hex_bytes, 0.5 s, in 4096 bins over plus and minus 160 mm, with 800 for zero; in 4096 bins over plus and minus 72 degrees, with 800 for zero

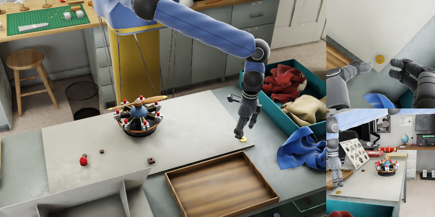R 319 951 1052, 1 100 3, 54 -4 84, 42, tips 0 -33 158, 15 32 160, -15 32 160. Base. Camera 1014, -1 62 78, 100 1 0

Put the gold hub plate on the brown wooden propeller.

8027FC867800800800B86800800800800800800800800800800800800
